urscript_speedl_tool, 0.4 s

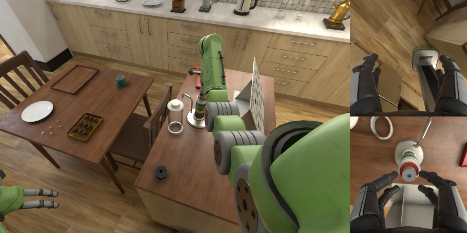R 158 593 644, 7 100 -2, 22 0 97, 44, tips 18 -30 147, 18 30 146, -18 29 147, -18 -29 146. L -451 595 115, 0 100 0, 88 0 47, 126, tips 18 74 147, 18 -74 147, -18 -74 147, -18 74 147. Base. Head -28 50. Camera 797, 0 77 64, 100 0 0

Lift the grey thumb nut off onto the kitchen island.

speedl(in_tool([0.002, -0.009, 0.000, 0.04, 0.01, 0.53]), a=5) # right
rq_move(166) # right
set_thumb([0.000, 0.000, 0.000]) # right
set_index([0.000, 0.000, 0.000]) # right
set_middle([0.000, 0.000, 0.000]) # right
set_ring([0.000, 0.000, 0.000]) # right
speedl(in_tool([0.000, 0.000, 0.000, 0.00, 0.00, 0.00]), a=5) # left
rq_move(0) # left
set_thumb([0.000, 0.000, 0.000]) # left
set_index([0.000, 0.000, 0.000]) # left
set_middle([0.000, 0.000, 0.000]) # left
set_ring([0.000, 0.000, 0.000]) # left
set_base([0.000, 0.000, 0.000])
set_head([0.00, 0.00])
